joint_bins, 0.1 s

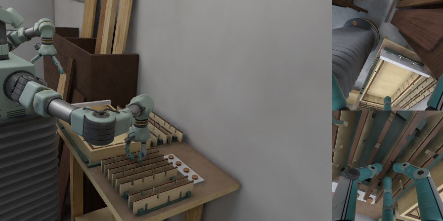R joints 61 85 -63 112 -127 108 95, 363 -482 77, 0 0 -100, 22 98 0, 26, tips 0 -21 146, 18 10 147, -18 10 147. L joints 102 60 -70 125 -123 143 58, 354 286 265, 0 0 -100, 72 69 0, 142, tips 0 109 127, 95 -55 129, -95 -55 129. Torso joints 381. Base. Camera -367 -1246 715, 70 61 -37, 68 -72 11

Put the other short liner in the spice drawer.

127 128 128 128 128 126 129 46 128 128 128 128 128 128 128 128 128 128 128 128 128 128 128 128 255 128 128 128 128 128 128 128 128 128 128 128 128 128
